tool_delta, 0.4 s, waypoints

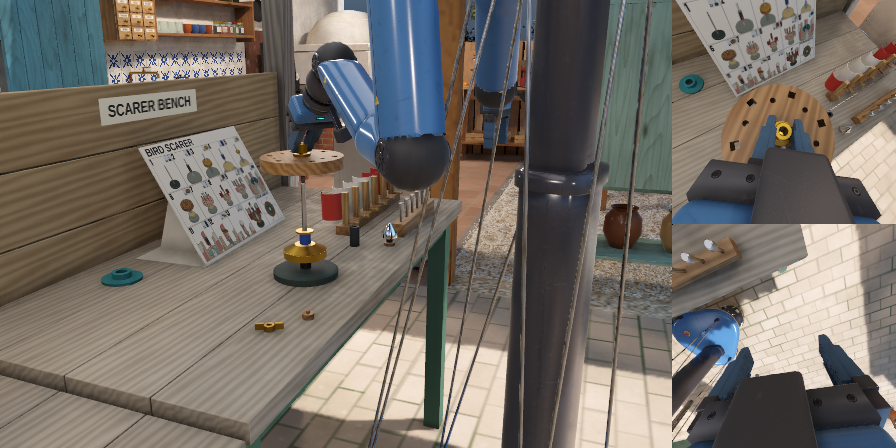R 453 258 1742, 0 100 0, 56 0 83, 94. L -73 179 1232, -32 71 63, 89 -1 46, 23. Base. Camera 464, 0 27 96, 100 2 0

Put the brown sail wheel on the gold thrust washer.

R500500501 L493500507502501499487 B500500500
